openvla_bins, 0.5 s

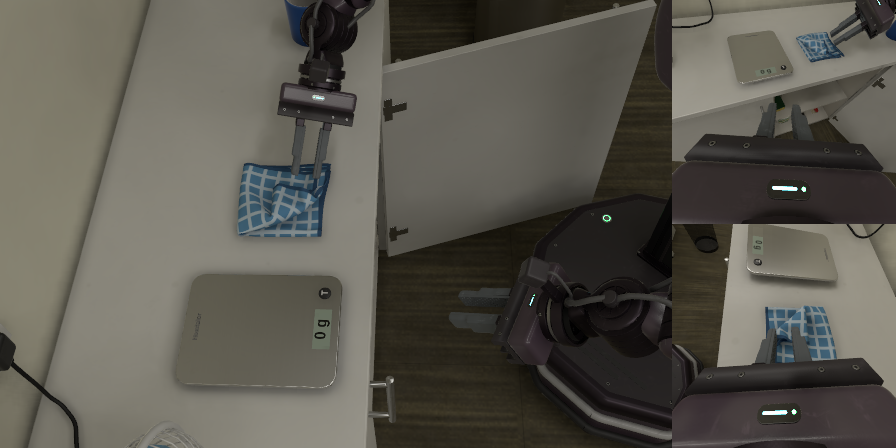R -44 -83 1186, -16 97 17, -98 -15 -10, 21. L 159 104 966, -68 4 73, 45 -77 46, 21. Camera 1734, -8 -54 -84

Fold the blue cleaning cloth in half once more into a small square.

116 103 127 116 175 124 49 128 128 128 128 128 128 50
